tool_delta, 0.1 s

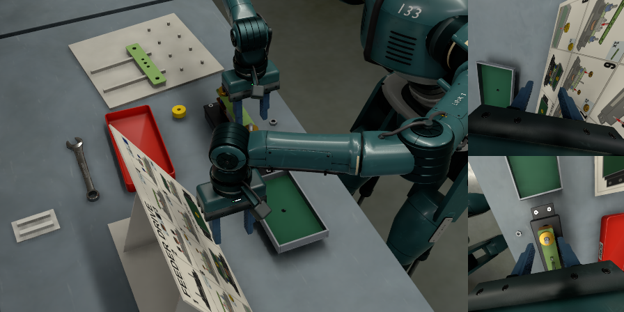R 18 995 1161, 1 100 0, -93 1 -37, 46. L -21 977 828, 0 100 1, -93 0 -37, 50. Base. Camera 1128, -1 69 72, 100 2 0

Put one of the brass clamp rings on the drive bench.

R500502521500500500500 L500500500 B500500500
